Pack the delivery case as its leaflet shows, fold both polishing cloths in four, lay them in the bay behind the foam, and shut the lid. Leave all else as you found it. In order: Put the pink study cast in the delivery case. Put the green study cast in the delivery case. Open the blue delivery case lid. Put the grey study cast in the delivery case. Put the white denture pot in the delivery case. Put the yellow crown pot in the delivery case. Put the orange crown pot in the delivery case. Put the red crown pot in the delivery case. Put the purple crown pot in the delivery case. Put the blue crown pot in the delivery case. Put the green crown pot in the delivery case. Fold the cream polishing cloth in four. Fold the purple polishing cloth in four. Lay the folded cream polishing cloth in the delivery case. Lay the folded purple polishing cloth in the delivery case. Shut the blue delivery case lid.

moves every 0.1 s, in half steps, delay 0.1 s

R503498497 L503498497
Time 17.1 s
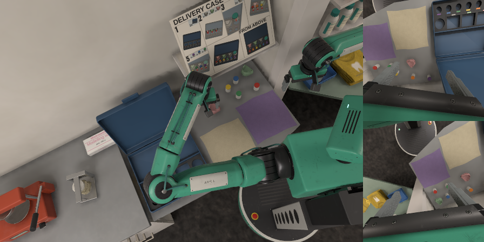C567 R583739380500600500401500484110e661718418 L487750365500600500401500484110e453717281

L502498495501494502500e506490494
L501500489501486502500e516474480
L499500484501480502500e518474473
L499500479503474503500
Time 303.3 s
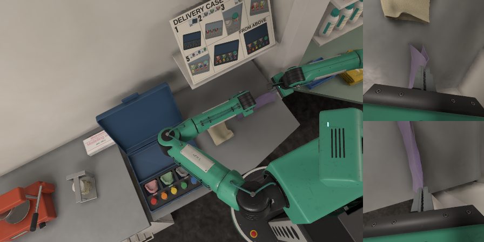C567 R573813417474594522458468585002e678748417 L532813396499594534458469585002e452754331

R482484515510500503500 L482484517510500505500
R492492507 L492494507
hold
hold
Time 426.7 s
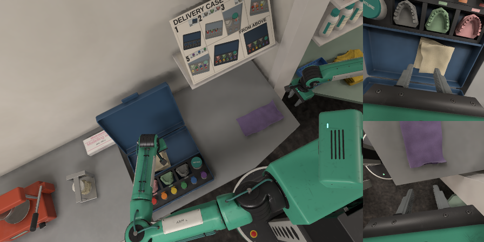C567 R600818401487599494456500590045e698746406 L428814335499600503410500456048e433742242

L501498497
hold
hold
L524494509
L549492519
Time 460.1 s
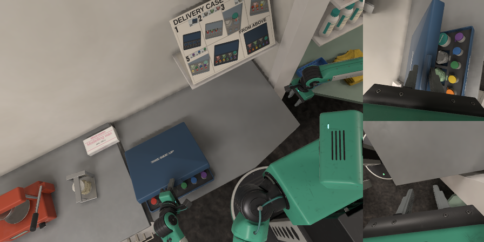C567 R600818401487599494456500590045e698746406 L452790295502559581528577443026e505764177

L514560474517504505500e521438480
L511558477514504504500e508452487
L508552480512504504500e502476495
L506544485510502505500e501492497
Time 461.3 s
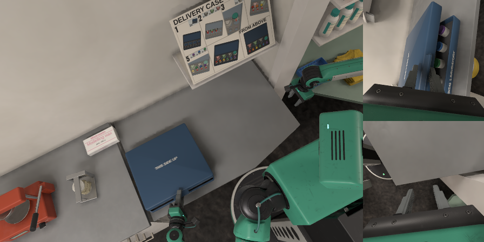C567 R600818402487599494456500590045e698746406 L456813287503543590521588457026e512755173

L501502497
L501506497503502501500e501504502
L502510495505502502500e501508502
L502514495e501508502
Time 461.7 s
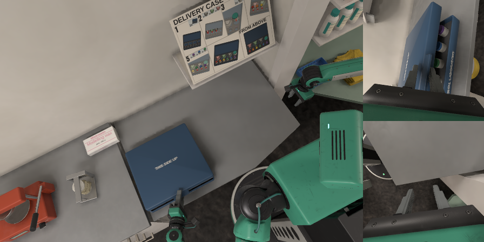C567 R600818402487599494456500590045e698746406 L456814287503542591521589458026e512755173

L502518495504500501500e499510503
L503518497505502502500e499510503
L503518497505502502500e499512503
L503514497e499510503
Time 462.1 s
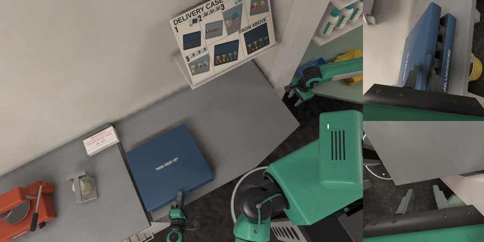C567 R600818401487599494456500590045e698746406 L457818286504539592519590461026e512757174

L503514497503502501500e499510503
L504510499e499508503
L502510499503500501500e499506503
L501508497503500501500e499506503
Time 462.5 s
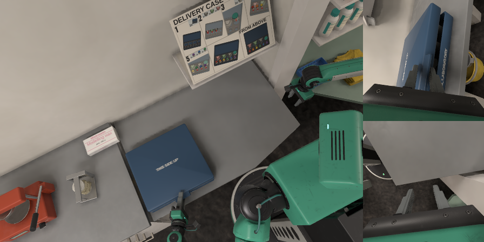C567 R600818401487599494456500590045e698746406 L457821286504537593518591463026e512760175

L501506497503500501500e499506503
L501506497e499504503
L501504497e499504503
L501504497503500501500e498504501
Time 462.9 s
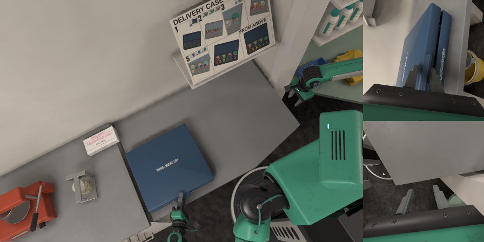C567 R600818401487599494456500590045e698746406 L457823286504536593518592464026e512761175

L501504497e498504501
L501502497e499504503
L501502497e499502503
L502502499e499504503
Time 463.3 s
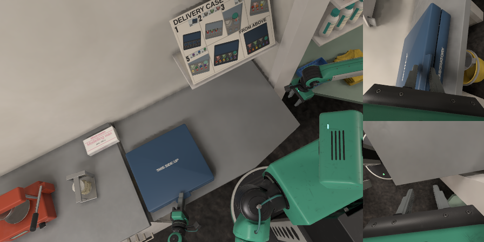C567 R600818402487599494456500590045e698746406 L457824286504535594518592465026e512761175

L502502499503502501500e499504503
L502502499e498504501
Le498502501
hold
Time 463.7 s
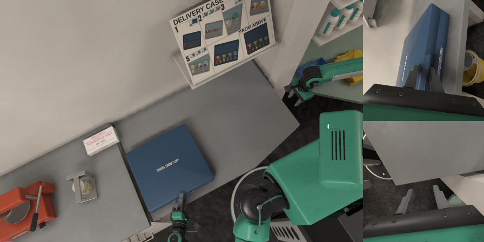C567 R600818401487599494456500590045e698746406 L457825286505534594517592466026e511762175

hold
hold
L500496483500500500504e502486495
L500492468500498500514e504472492
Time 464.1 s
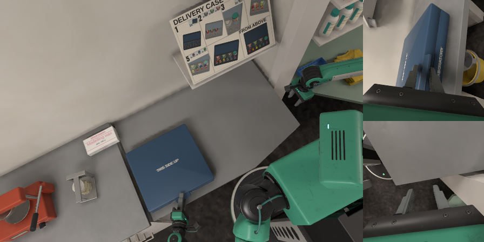C567 R600818401487599494456500590045e698746406 L457825285505534594517592466027e511762175

L498486463e505464490
L498478463501500502521e505460490
L499470466e503458490
L498466471502500499521e503456490
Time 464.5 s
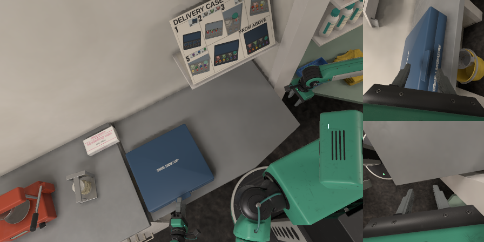C567 R600818401487599494456500590045e698746406 L456821277504534594517592466061e512754173

L498460475e502454493
L497454478500500500520e502448493
L497448480e502442493
L499444485500500500510e501440496
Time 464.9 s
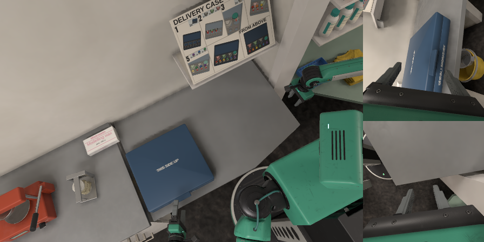C567 R600818401487599494456500590045e698746406 L455812272504534594517592466101e513743171

L497450492e501452497
L497464497e500474500
L499482498
hold
